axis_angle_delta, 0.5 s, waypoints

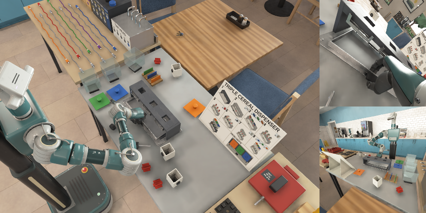R 540 -64 27, 6 -9 -99, 100 -1 7, 27, tips 14 25 124, 23 68 125, 6 68 125, -10 43 56, -22 42 51. Base. Camera 157 -797 1320, 34 47 -82, 80 -59 0

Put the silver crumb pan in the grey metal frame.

position: -0.1 0.0 -0.1; rotation: -0.42 0.76 0.49 0.1; gripper: 3.6; thumb: 0.0 -0.3 0.0; index: 0.0 0.4 0.0; middle: 0.0 0.4 0.0; ring: 0.0 0.0 0.0; little: 0.0 0.0 0.0
base: 0.0 0.0 0.0
